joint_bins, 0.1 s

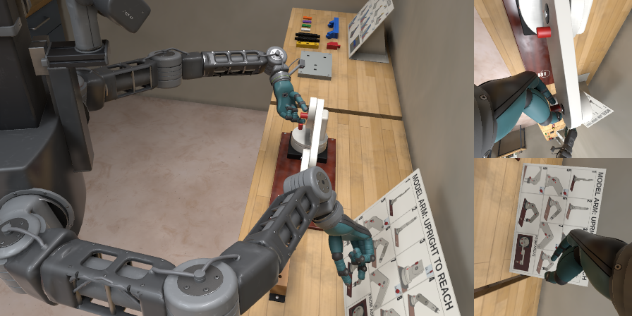R joints 102 37 -106 93 -124 79 -161, 642 -249 211, 6 -70 -71, 89 37 -28, 15, tips 15 26 124, 15 68 125, 6 43 74, -10 40 66. L joints 78 43 -76 40 -39 85 -86, 688 303 245, 19 -97 14, 4 15 99, 12, tips 16 -28 125, 15 -65 126, 7 -44 67, -10 -42 60. Torso joints 394. Base. Camera 281 -771 978, 15 77 -63, 99 -17 3

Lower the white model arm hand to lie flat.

128 128 128 128 128 128 128 41 128 128 128 128 128 128 128 128 128 128 128 128 126 138 127 143 130 124 130 42 128 127 129 128 129 129 128 128 128 128 128 128 129 128 128 128
